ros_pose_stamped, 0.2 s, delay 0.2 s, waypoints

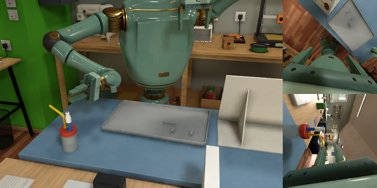R 463 -472 996, 62 -79 0, 18 14 97, 25. L 343 59 1194, 0 0 -100, 0 -100 0, 110. Base. Camera 1391 -465 1421, -87 24 -43, 27 96 -1
right_pose: {position: {x: 0.4633, y: -0.4718, z: 0.9961}, orientation: {x: 0.638, y: 0.307, z: 0.153, w: 0.689}}
right_gripper: {position: 0.0255}
left_pose: {position: {x: 0.3426, y: 0.0590, z: 1.1942}, orientation: {x: -1.000, y: 0.000, z: 0.001, w: 0.000}}
left_gripper: {position: 0.1100}
base: {forward: 0.0000, left: 0.0000, turn_left: 0.000}

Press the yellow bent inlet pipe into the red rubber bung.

right_pose: {position: {x: 0.4578, y: -0.4661, z: 1.0193}, orientation: {x: 0.637, y: 0.306, z: 0.153, w: 0.691}}
left_pose: {position: {x: 0.3431, y: 0.0585, z: 1.1940}, orientation: {x: -1.000, y: 0.000, z: 0.001, w: 0.000}}
base: {forward: 0.0003, left: -0.0001, turn_left: 0.000}
